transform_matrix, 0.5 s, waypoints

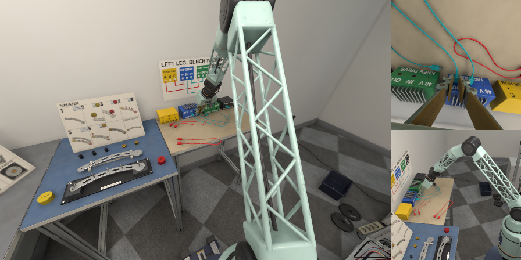R 971 -282 60, 55 0 -83, 0 100 1, 16. Base. Camera 58 173 614, 73 -34 -59, -42 -91 0
matrix: -0.834 0.000 0.552 0.971 0.003 1.000 0.005 -0.282 -0.552 0.005 -0.834 0.060; gripper: 0.016
base: 0.000 0.000 0.000

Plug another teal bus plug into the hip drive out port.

matrix: -0.823 0.004 0.567 0.975 0.004 1.000 -0.002 -0.282 -0.567 0.001 -0.823 0.060; gripper: 0.031
